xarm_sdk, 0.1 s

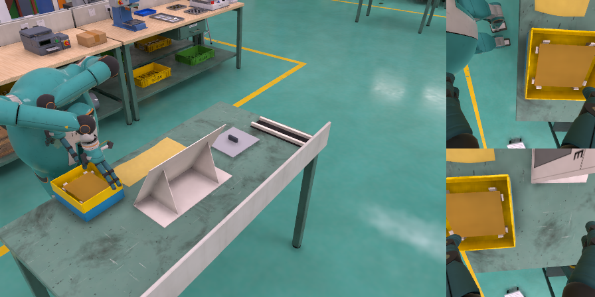R 470 -261 180, 5 0 -100, 97 -24 5, 126, tips 0 -99 128, 12 101 130, -12 101 129. L 222 -197 181, 2 1 -100, 97 -25 2, 126, tips 0 102 126, 12 -102 129, -12 -102 129. Base. Camera 1330 -1029 1052, -34 75 -57, 91 41 0
right.set_servo_cartesian([469.8, -261.3, 179.8, 177.2, -0.4, 76.0])
right.set_gripper_position(850)
right.move_thumb(0.0, -99.3, 128.4)
right.move_index(11.5, 100.9, 129.6)
right.move_middle(-11.5, 101.0, 129.4)
left.set_servo_cartesian([221.6, -196.6, 180.7, 179.1, -0.5, 75.8])
left.set_gripper_position(850)
left.move_thumb(0.0, 101.7, 125.9)
left.move_index(11.5, -101.8, 128.9)
left.move_middle(-11.5, -102.0, 129.1)
base.move(0.0, 0.0, 0.0)

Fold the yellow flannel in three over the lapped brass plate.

right.set_servo_cartesian([469.8, -261.2, 179.8, 177.2, -0.4, 76.0])
right.move_thumb(0.0, -102.1, 125.9)
right.move_index(11.5, 102.1, 128.3)
right.move_middle(-11.5, 102.4, 127.9)
left.set_servo_cartesian([221.6, -196.7, 180.7, 179.0, -0.6, 75.8])
left.move_thumb(0.0, 101.8, 125.8)
left.move_index(11.5, -101.9, 128.8)
left.move_middle(-11.5, -102.3, 128.8)
base.move(0.0, 0.1, 0.0)
